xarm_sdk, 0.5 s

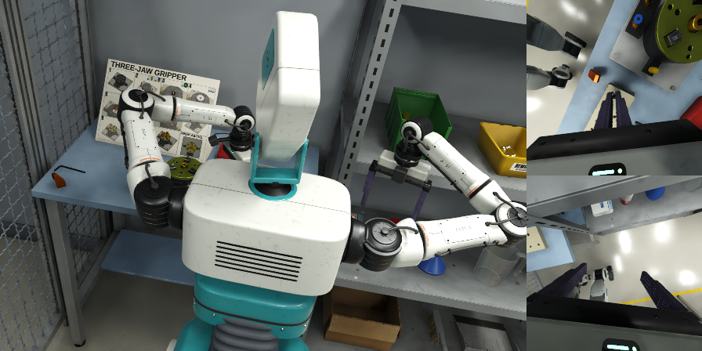R 349 -320 182, 0 0 -100, -34 -94 0, 128. L 456 129 65, 0 0 -100, 79 61 0, 8. Base. Camera -704 -27 969, 81 5 -58, 15 -98 12
right.set_servo_cartesian([349.0, -320.2, 181.9, 179.9, 0.2, -19.7])
right.set_gripper_position(850)
left.set_servo_cartesian([455.9, 128.8, 65.4, 179.8, 0.1, 127.9])
left.set_gripper_position(50)
base.move(0.0, 0.0, 0.0)

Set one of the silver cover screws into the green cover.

right.set_servo_cartesian([349.2, -319.9, 181.9, 179.9, 0.2, -19.7])
left.set_servo_cartesian([495.6, 204.4, 122.7, 180.1, 0.3, 180.6])
left.set_gripper_position(3)
